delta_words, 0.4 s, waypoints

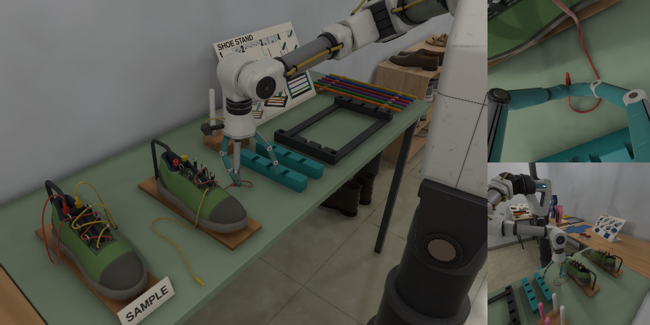R -7 584 812, 0 100 0, 13 0 99, 65, tips 0 -4 199, 5 3 199, -92 53 195. Camera 1419, 0 54 84, 100 -1 0

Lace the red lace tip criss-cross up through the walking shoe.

R left 4 up 62 away 14 tipaway 0 close 1t500506498i493492496m500500500
